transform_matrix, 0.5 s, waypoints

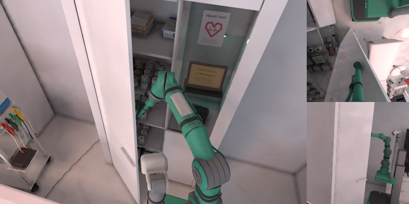R 341 381 1124, -15 44 -89, -99 -12 11, 40. Camera -278 130 1995, 66 17 -73, 27 -96 3
matrix: 0.058 -0.987 -0.148 0.341 -0.890 -0.119 0.441 0.381 -0.453 0.106 -0.885 1.124; gripper: 0.040

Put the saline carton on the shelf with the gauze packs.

matrix: 0.360 -0.927 -0.103 0.265 -0.821 -0.367 0.437 0.451 -0.443 -0.072 -0.894 1.146
